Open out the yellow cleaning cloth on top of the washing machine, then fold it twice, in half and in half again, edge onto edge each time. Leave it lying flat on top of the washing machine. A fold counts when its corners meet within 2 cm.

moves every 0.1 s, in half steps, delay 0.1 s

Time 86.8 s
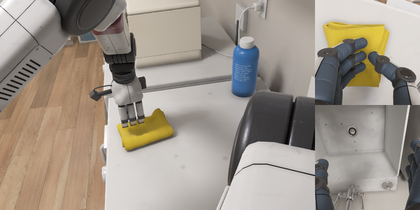C535 R519591275500600500488500599126t500425645i523574647m500574647r477574647e483514207 L470638423496599510472489595004t500511645i523489647m500490646r477490646e470529357

L495504510488500495500t500513500m500488500
L495506514486500495500r500491500
L495506514484500495500
L495506512484500495500
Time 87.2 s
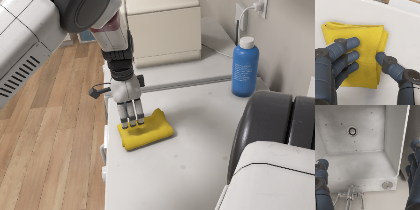C535 R519591275500600500488500599126t500425645i523574647m500574647r477574647e483514207 L469639426500600499472501596028t500524645i523478646m500478646r477478646e467531364

L495508510484500495500
L497514508490500497500
L500518504
L500520500
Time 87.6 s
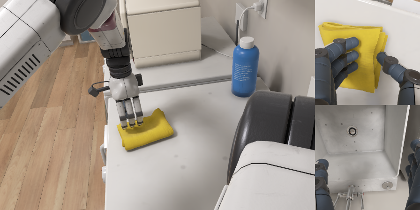C535 R519591275500600500488500599126t500425645i523574647m500574647r477574647e483514207 L469642427502600493472507596029t500524645i523478646m500478646r477478646e465534369

L498518500
L498512500
L500504500
hold
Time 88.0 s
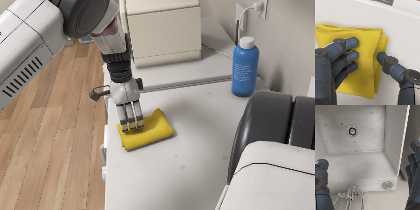C535 R519591275500600500488500599126t500425645i523574647m500574647r477574647e483514207 L469644427502600493472507596029t500524645i523478646m500478646r477478646e465536370

hold
L502500494t500496500i500504500m500504500r500504500
L505500488t500495500
L505498488502500500500t500495500i500504500m500504500r500504500
L503498490506500502500t500495500i500504500m500504500r500504500
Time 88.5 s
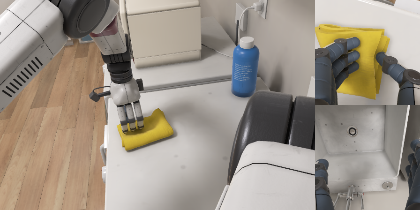C535 R519591275500600500488500599126t500425645i523574647m500574647r477574647e483514207 L469644425502600494472507596021t500521645i523481646m500482646r477481646e466535369

L503498492512500503500t500495500i500504500m500504500r500504500
L503498492514500505500t500495500i500504500m500504500r500504500
L500498494510500503500t500495500i500504500m500504500r500504500
L500500498t500495500i500504500m500504500r500504500
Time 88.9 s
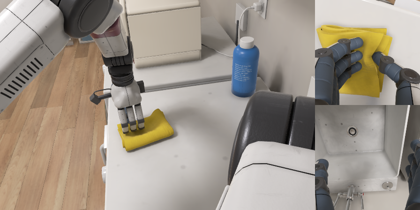C535 R519591275500600500488500599126t500425645i523574647m500574647r477574647e483514207 L470644424499600501472499596013t500516645i523485646m500485646r477485646e468533364

L500492500i500504500m500504500r500504500
L502484500t500496499i500501500m500501500r500501500e496490496
L502480498t500492497i500503499m500504499r500503499e495484492
L500480498t500489495i500505498m500505498r500505498e499488490
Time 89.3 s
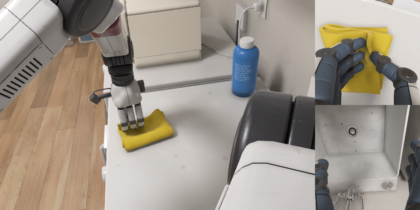C535 R519591275500600500488500599126t500425645i523574647m500574647r477574647e483514207 L470642424500600502471498596006t500512645i523488646m500488647r477489646e468531363

Lt500492496e498492494
L500496500t500494497i500503499r500503499
Lt500495498
Lt500496499i500500501r500499501
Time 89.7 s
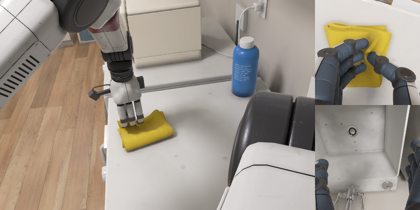C535 R519591275500600500488500599126t500425645i523574647m500574647r477574647e483514207 L470639424500600502472498596002t500508643i523493645m500488646r477493645e467530362

L500498500498500500500i500499501m500504499
L500488506488500497500t500497499
L497476512476500494500
L497472516471500492500t500498499
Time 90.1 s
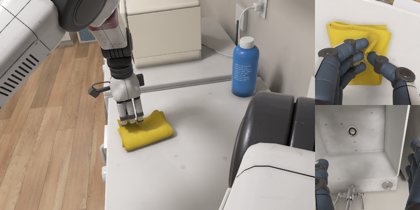C535 R519591275500600500488500599126t500425645i523574647m500574647r477574647e483514207 L470637425502600493472507596003t500508644i523492645m500488647r477492645e465530366

L497476518471500492500t500499500i500499500m500504499r500499500
L497492518471500490500t500500501m500503499
L495508518469500490500t500501501i500498501r500499501
L494518520471500492500m500503499r500499501
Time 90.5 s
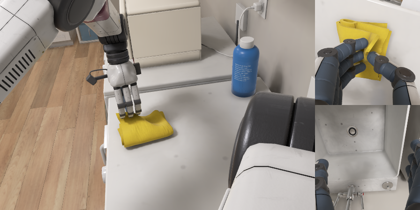C535 R519591275500600500488500599126t500425645i523574647m500574647r477574647e483514207 L469635428509594469473533591004t500509644i523491646m500488647r477491646e457536378

L495522518475500492500
L497522512481500492500
L497522510486500495500
L497522508488500497500e476538530
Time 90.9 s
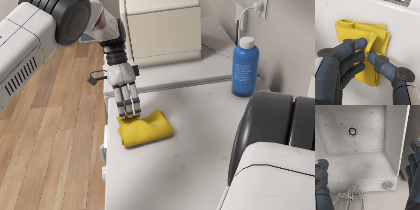C535 R519591275500600500488500599126t500425645i523574647m500574647r477574647e483514207 L468639430512589457475545586003t500509645i523490646m500488647r477490646e452547387

L498520506488498495500e476536528
L500512504
L500504502
L500500500500500500500
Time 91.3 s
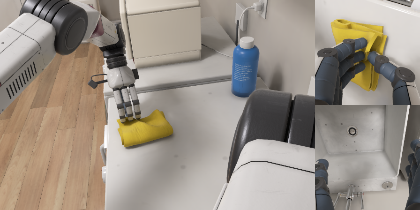C535 R519591275500600500488500599126t500425645i523574647m500574647r477574647e483514207 L468641431514587452475550583003t500509645i523490646m500488647r477490646e448552391

Lt500501500
hold
hold
L502502498m500502500
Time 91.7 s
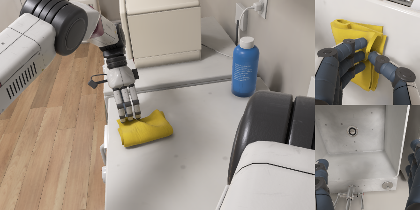C535 R519591275500600500488500599126t500425645i523574647m500574647r477574647e483514207 L468641431514587452475550583004t500510645i523490646m500489647r477490646e448552391

L504504496
L506504496
L504502496
L502502498t500499500
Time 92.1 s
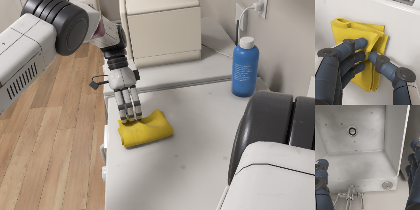C535 R519591275500600500488500599126t500425645i523574647m500574647r477574647e483514207 L469642430514587452475550583004t500511645i523490646m500489647r477490646e449552390

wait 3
Lt500501500i500498500m500500499r500498500
Lt500508501i500492501m500494500r500492501
Lt500515500i500486500m500487500r500486500
Lt500516500i500486500m500486500r500486500
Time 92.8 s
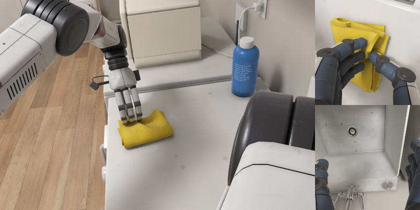C535 R519591275500600500488500599126t500425645i523574647m500574647r477574647e483514207 L469642431514587452475550583010t500514645i523486647m500486647r477486647e449553390

hold
hold
hold
hold
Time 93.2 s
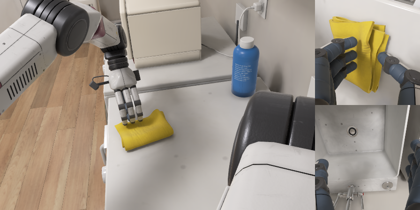C535 R519591275500600500488500599126t500425645i523574647m500574647r477574647e483514207 L469642431514587452475550583036t500528645i523474647m500474647r477474647e449553390

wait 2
L500494504
L497484514504500502500
L499474512516500505500
L504468498529500508500
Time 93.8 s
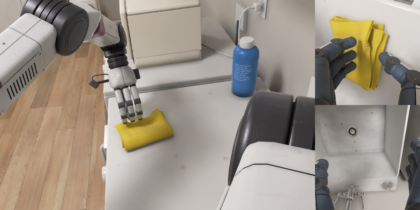C535 R519591276500600500488500599126t500425645i523574647m500574647r477574647e483514207 L469640432513588454475548584036t500528645i523474647m500474647r477474647e450550389

L509462487541500511500
L509460485545502514500e553414414
L507460487543502515500e547428411
L507464487541500513500
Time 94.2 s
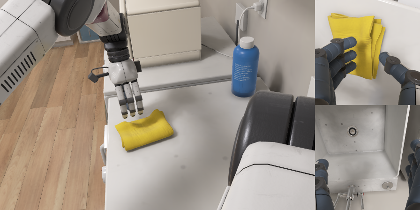C535 R519591275500600500488500599126t500425645i523574647m500574647r477574647e483514207 L470632431506598482472519594036t500528645i523474647m500474647r477474647e460532372

L507472488531500510500
L502486494
hold
L500502502500500500500
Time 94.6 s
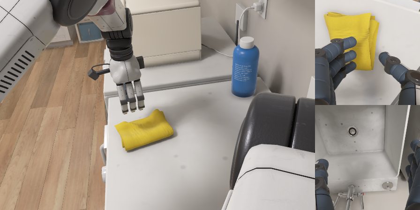C535 R519591275500600500488500599126t500425645i523574647m500574647r477574647e483514207 L471628429500600500472500596036t500528645i523474647m500474647r477474647e465527363

hold
hold
L511510513
L522522526
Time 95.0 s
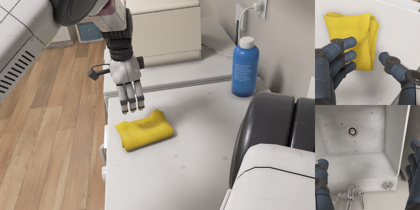C535 R519591275500600500488500599126t500425645i523574647m500574647r477574647e483514207 L471628429500600500472500596036t500528645i523474647m500474647r477474647e465528363

L529532536
L533536541
L528538532
L517536519
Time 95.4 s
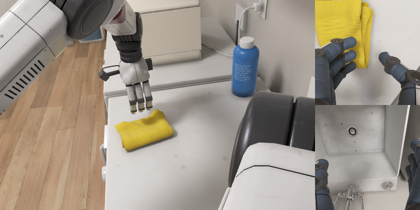C535 R519591275500600500488500599126t500425645i523574647m500574647r477574647e483514207 L478636438500600500472500596036t500528645i523474647m500474647r477474647e468539369

L507532509
L504526502
L504514502
L508504505
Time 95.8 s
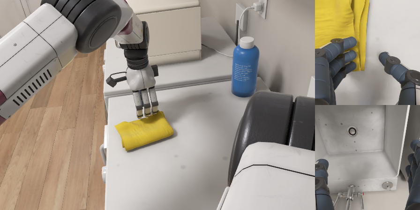C535 R519591275500600500488500599126t500425645i523574647m500574647r477574647e483514207 L479641439500600500472500596036t500528645i523474647m500474647r477474647e468543371

L510500505
L510500505
L510500505
L510500505
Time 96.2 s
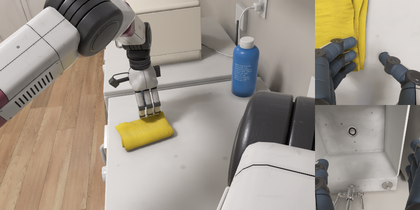C535 R519591275500600500488500599126t500425645i523574647m500574647r477574647e483514207 L481641440500600500472500596036t500528645i523474647m500474647r477474647e469545372

hold
L502500500
hold
hold
L504500502
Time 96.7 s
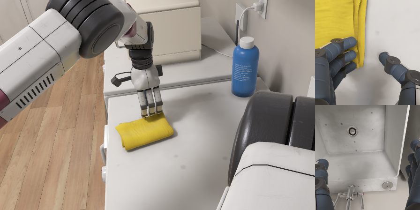C535 R519591275500600500488500599126t500425645i523574647m500574647r477574647e483514207 L482641440500600500472500596036t500528645i523474647m500474647r477474647e469545372

L508502505
L510502505
L508502505
L506502502
